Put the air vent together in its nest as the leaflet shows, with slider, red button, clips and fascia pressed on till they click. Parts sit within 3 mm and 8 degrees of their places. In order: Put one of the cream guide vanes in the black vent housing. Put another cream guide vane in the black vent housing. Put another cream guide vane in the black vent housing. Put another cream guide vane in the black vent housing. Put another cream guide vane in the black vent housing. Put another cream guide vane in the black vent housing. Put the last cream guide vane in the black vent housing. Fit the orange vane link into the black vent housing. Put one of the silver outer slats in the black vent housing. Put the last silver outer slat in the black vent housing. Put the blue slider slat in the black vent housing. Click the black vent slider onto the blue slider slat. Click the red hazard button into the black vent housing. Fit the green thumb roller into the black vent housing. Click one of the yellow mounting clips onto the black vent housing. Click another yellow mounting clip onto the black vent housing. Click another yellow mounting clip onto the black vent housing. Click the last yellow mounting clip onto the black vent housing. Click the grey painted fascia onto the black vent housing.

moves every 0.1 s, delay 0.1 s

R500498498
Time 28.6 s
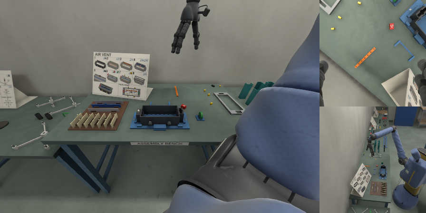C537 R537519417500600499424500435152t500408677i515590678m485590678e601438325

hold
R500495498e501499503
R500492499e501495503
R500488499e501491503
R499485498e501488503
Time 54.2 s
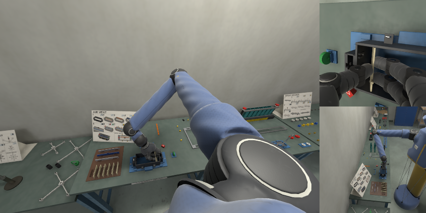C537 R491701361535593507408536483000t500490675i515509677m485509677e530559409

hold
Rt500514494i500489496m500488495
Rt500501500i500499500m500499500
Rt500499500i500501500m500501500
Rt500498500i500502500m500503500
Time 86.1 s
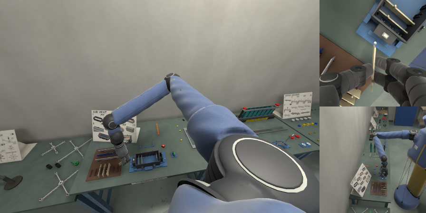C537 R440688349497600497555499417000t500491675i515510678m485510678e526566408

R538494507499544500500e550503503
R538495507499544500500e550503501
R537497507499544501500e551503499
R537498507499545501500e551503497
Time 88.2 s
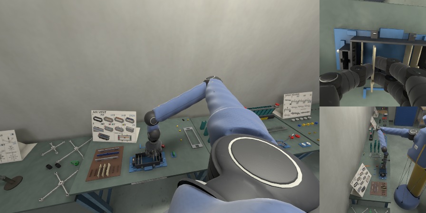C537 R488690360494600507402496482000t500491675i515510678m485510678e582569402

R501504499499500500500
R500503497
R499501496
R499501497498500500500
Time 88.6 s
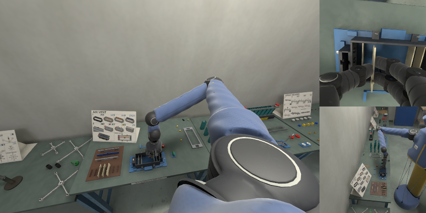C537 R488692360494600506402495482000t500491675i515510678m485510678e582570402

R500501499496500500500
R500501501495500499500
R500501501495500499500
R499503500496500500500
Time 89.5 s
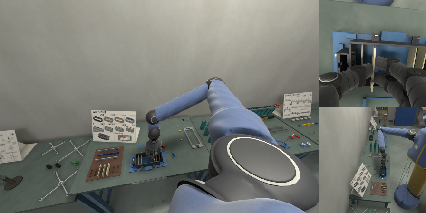C537 R488694360495600497402495482000t500491675i515510678m485510678e585570401

R499505498
R499511498
R500512499
R501510499
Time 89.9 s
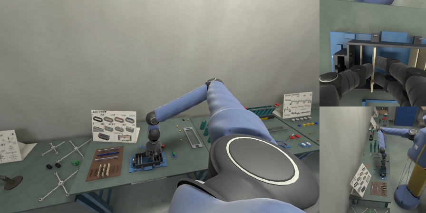C537 R488698360496600497402495482000t500491675i515510678m485510678e584572401

R500509498
R500508498
hold
hold
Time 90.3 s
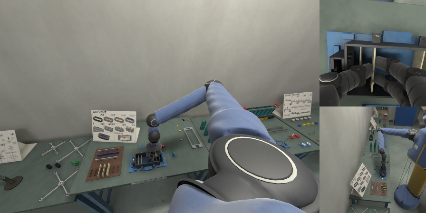C537 R488702360495600497402495482000t500491675i515510678m485510678e584574401

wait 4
R500499498
hold
hold
hold
Rt500513494i500487495m500488495
Rt500501500i500499500m500499500
Rt500499500i500501500m500501500
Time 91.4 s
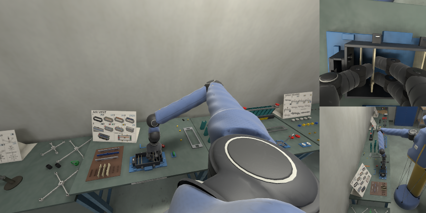C537 R488702360495600497402495482000t500490676i515510678m485510678e584574401

Rt500498500i500503500m500503500
Rt500497499i500503499m500503499
Rt500495499i500504499m500504499
Rt500493501m500504500
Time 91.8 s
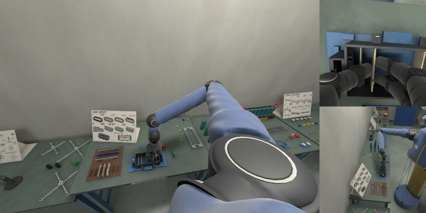C537 R488702360495600497402495482003t500488675i515514678m485514678e584574401

Rt500493501m500502500
R500490498t500493502i500501501m500501501
R501476498t500493502e508486500
R495463498t500497501e503480502
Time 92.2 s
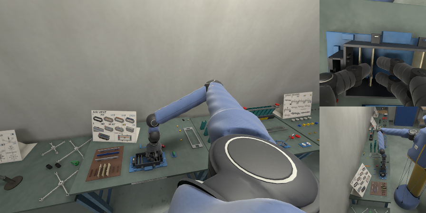C537 R488699360496600497402495482013t500481676i515516678m485516678e585572401

R486457496t500501500e493481505
R470466492e471488510
R451485489t500502500e445499514
R439499487500500498500e427506515
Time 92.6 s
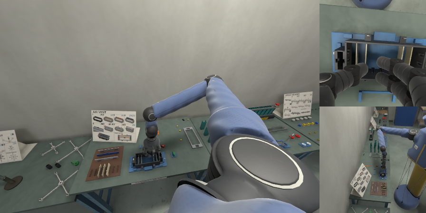C537 R479685358495600498402494482013t500481677i515516678m485517678e571567405

R435505485t500501500e423508511
R437505485501500499500
R439504484
R439504484501500500500
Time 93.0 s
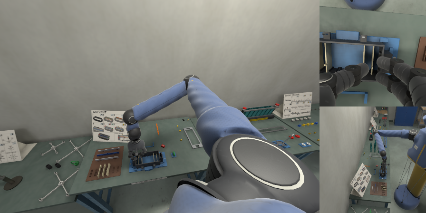C537 R454688352498600498402497482012t500482677i515516678m485517678e540571408

R438504484e433507494
R438505485501501500500e432500491
R439505486501501500500e433489489
R439505486501500500500e436491486
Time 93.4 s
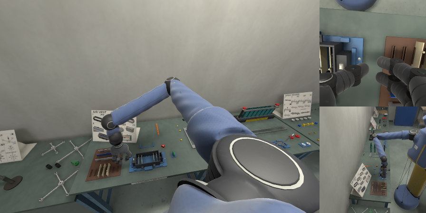C537 R428690347499600499401498483012t500482677i515516678m485517678e509570404

R439505485501500500500e439499482
R440506485e445506480
R439507486501500500500e445506477
R446510487e447498476
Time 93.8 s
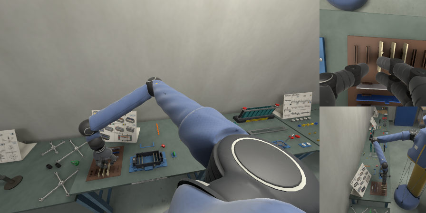C537 R403693341500600499401500483012t500482677i515516678m485517678e484570396

R461513490e459495480
R477511494e477498488
R492506497
hold
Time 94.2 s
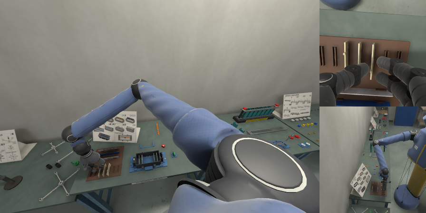C537 R388698338501600500401501483012t500482677i515516678m485517678e473569390

R501499499
hold
hold
hold
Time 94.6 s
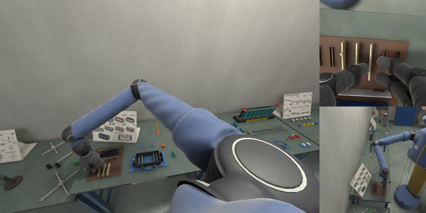C537 R388698338500600500401500483012t500482677i515516678m485517678e472569390

hold
R500499499
hold
hold
hold
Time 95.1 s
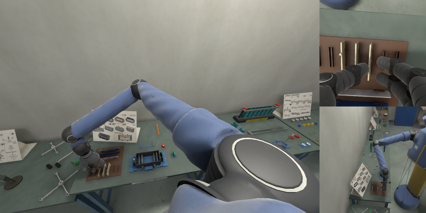C537 R388698338500600500401500483012t500482677i515516678m485517678e472569390

R503510500
R505520500500501499500
R504522500
R501515500
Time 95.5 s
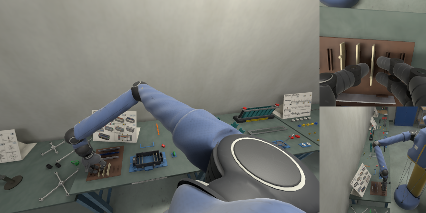C537 R389705338501600500401501484012t500482677i515516678m485517678e473573389

R501508499
hold
hold
Rt500498501
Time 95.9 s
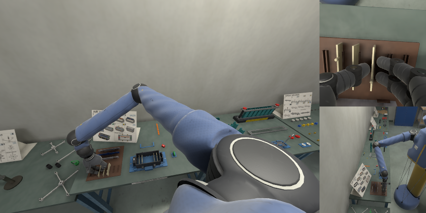C537 R389707339501600500401501484010t500484676i515516678m485517678e473575389

Rt500503501i500494500m500494500
Rt500504501
Rt500504500i500494499m500494499
Rt500506500i500494500m500494500
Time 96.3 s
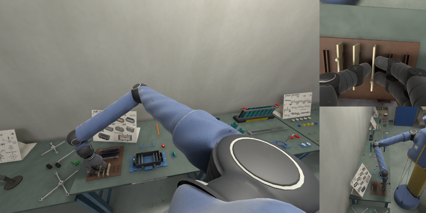C537 R390707339501600500401500484002t500487677i515512679m485512679e473575389

Rt500505498i500496498m500496498
Rt500515492i500488494m500488494
Rt500525485i500480489m500480489
Rt500527483i500477488m500477488
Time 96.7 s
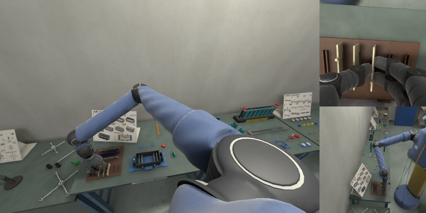C537 R389707339500600500401500484000t500490676i515510678m485510678e473575389

Rt500526485
R501493499
R503480499501500500500
R512469501e511480509
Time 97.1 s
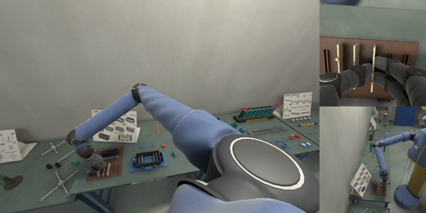C537 R390704339500600500401500484000t500491675i515510677m485510677e474573390

R527464503501500501500e524475516
R542468507e539478522
R554479510501500501500e548486523
R560488512e553491522
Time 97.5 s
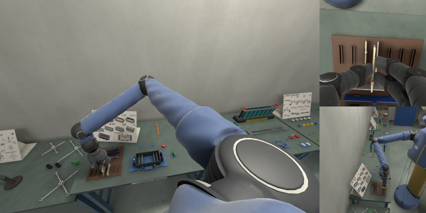C537 R406692342498600502401498484000t500491675i515510677m485510677e488564399

R562493512501500500500e554494519
R561493512501500500500e557495517
R562493512502499500500e561495516
R563493511502499500500e563493514
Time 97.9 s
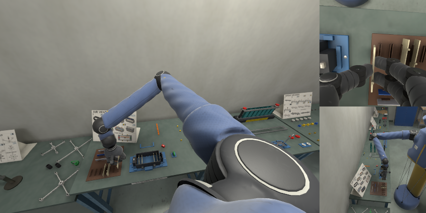C537 R432690348496600504402497483000t500491675i515510677m485510677e512561406

R563492511501500500500e566495510
R562492511501500500500e570496508
R563494512502500501500e574496504
R562495512e575495500
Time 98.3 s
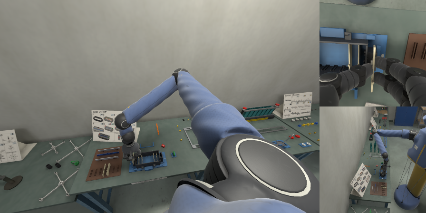C537 R458686353494600506402495482000t500491675i515510677m485510677e540558409

R562497511501500500500e576498494
R554502510501500500500e572503492
R541508507501500500500e556507491
R525509504501500500500e534506492
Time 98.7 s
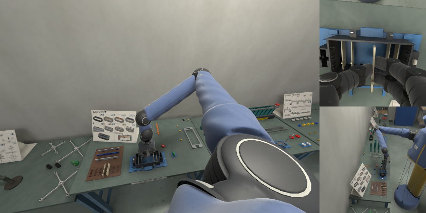C537 R480687358493599507402495482000t500491675i515510677m485510677e567559407

R509504501
hold
R500499498
hold
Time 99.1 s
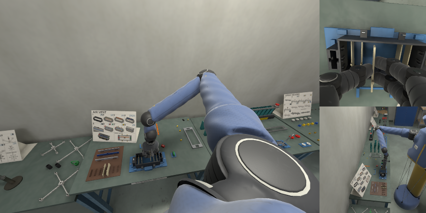C537 R482689359493599508402495482000t500491675i515510677m485510677e571560406

hold
hold
hold
R500498499
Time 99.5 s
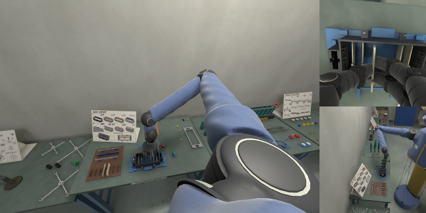C537 R483689359493599508402495482000t500491675i515510677m485510677e571560406

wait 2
R500499498
hold
R499501499500500498500
R498504499499500496500
R498506499499500496500
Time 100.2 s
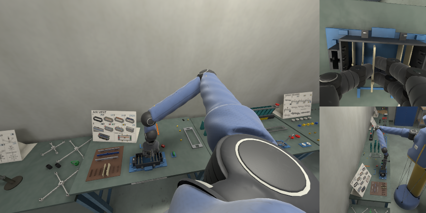C537 R482690359495600507402496482000t500491675i515510677m485510677e568560407

R499506499
R501503498
R501501497
R500500497498500500500
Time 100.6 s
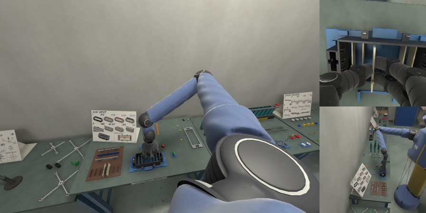C537 R483692359498600507402499482000t500491675i515510677m485510677e566561407

R499500499496500499500
R499501501495500499500
R499502501495500500500
R499503500496500500500
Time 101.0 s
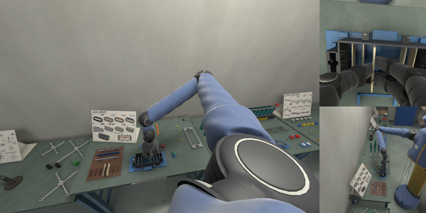C537 R482693359499600501402499482000t500491675i515510677m485510677e569561406

R500503499
R500502499t500524486i500476488
hold
hold
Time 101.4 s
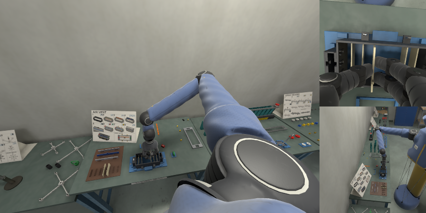C537 R482695359499600498402499482000t500491675i515510677m485510677e569562406

R499505498500501500500
R499512498
R500513499500501500500
R500510499e501505499
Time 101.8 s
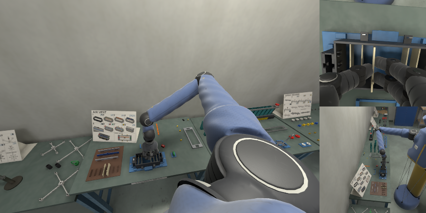C537 R482698359499600498401499483000t500491675i515510677m485510677e568565406

R500509499e502503500
R500508498
R500504498
hold
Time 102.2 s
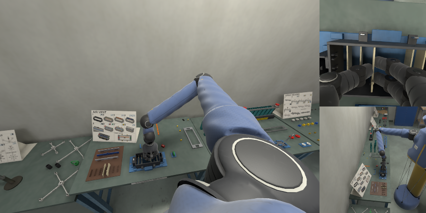C537 R482702359499600498401499484000t500491675i515510677m485510677e567566406

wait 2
R500499499t500519491i500482492m500482492
Rt500506497i500494497m500494497
Rt500499500i500501500m500501500
Rt500498500i500502500m500502500
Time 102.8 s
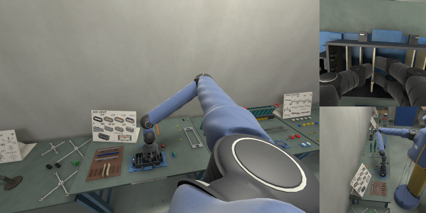C537 R482702359499600498401499484000t500489676i515511678m485511678e567566406

Rt500497500i500503500m500503500
Rt500497500i500503500m500503500
hold
Rt500497500
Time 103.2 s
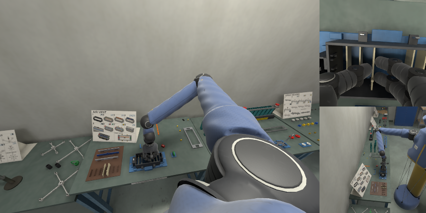C537 R482702359499600498401499484005t500487675i515514678m485514678e568566406

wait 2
R500496498
R500483498
R499468498i500501500
R491458497t500499501m500501500e500479501
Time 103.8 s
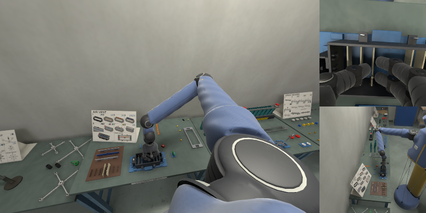C537 R482698359499600498401498484008t500484675i515514678m485515678e569563406

R479459494t500498501i500502500e483477504
R460475490500500499500m500502500e458487508
R444493487e437499508
R436505485e427507505
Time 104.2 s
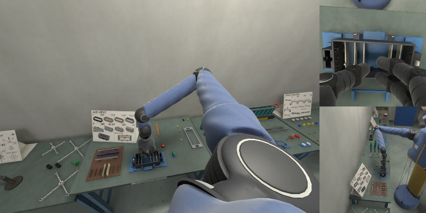C537 R470686357499600498401498484011t500483676i515516678m485516678e552558409

R436506485e429508500
R438506484501500500500e431506497
R438506484
R438506484
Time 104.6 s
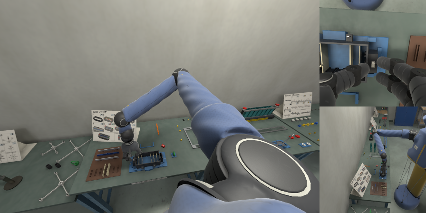C537 R445689351500600499401500484011t500483676i515516678m485517678e522560407

R438506484e440511487
R437506484e441507485
R436506485501500501500
R438507485
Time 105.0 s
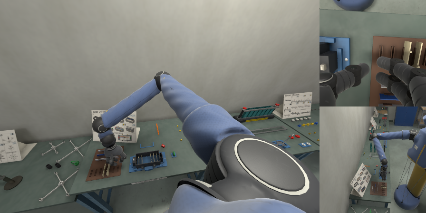C537 R418692345500600499401500484011t500483676i515516678m485517678e495563401

R444508486
R460512489501500501500e464511483
R478514494
R492509497501500501500
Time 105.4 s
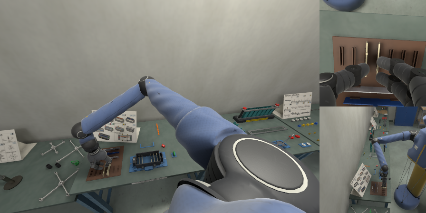C537 R398697340501600499401501484011t500483676i515516678m485517678e480567394

R498503498
hold
hold
hold
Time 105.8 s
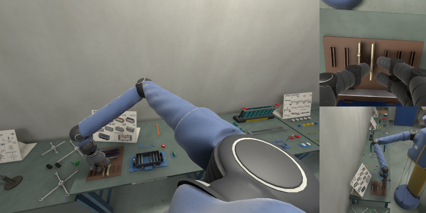C537 R397699340500600500401500484011t500483676i515516678m485517678e479568394

hold
R500499499
hold
R500499499
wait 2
R501509498
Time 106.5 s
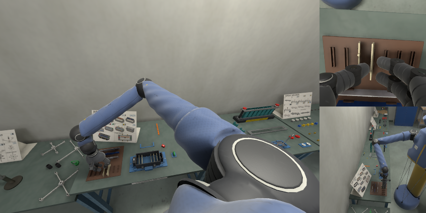C537 R397699340500600500401500484011t500483676i515516678m485517678e479568394

R501519498500499500500
R501521499
R500515500
R501508499
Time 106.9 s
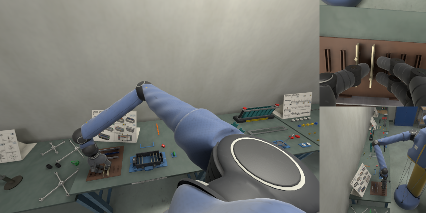C537 R397707340500600500401500483011t500483676i515516678m485517678e479574393

hold
hold
Rt500498501
Rt500504501i500495500m500495500
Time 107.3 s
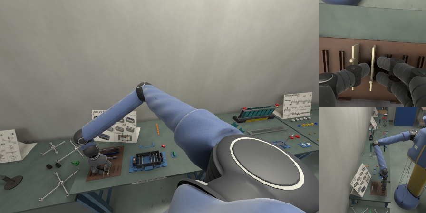C537 R397707340500600500401500483011t500483676i515516678m485517678e479574393

hold
Rt500505500i500495500
Rt500506500i500495500m500495500
Ri500495500m500495500
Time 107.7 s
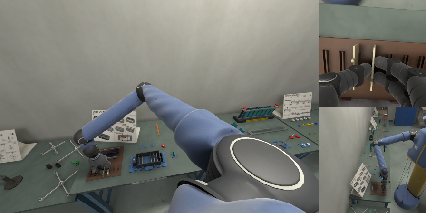C537 R397707340500600500401500483002t500488677i515512678m485512678e479574393

Rt500503498i500498499m500498499
Rt500514493i500489495m500490495
Rt500524485i500481490m500482490
Rt500529483i500477488m500478489
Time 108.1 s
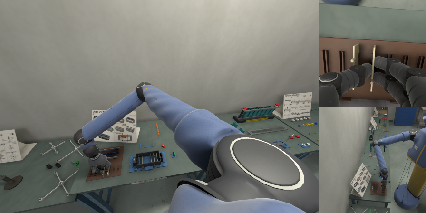C537 R397707340500600500401500483000t500490676i515510678m485510677e479574393

R501494499
R503482499e502488503
R511471501e510479508
R526466504501500500500
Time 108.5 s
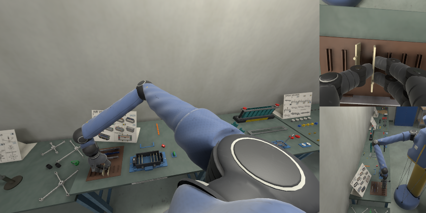C537 R399701340500600500401500483000t500491676i515510678m485510677e481569394

R542468508501500501500
R554478511501501501500
R560487512502501500500e552490519
R562491512502500500500e555491517
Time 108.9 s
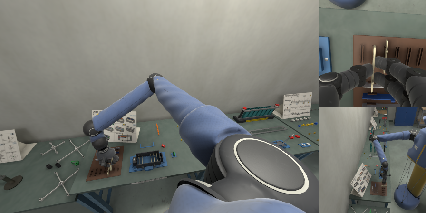C537 R420692345498600502401498484000t500491676i515510678m485510677e500563403

R561491512e559492515
R561490512501500500500e563492513
R561490512502500501500e566493510
R562491512502500501500e569493507
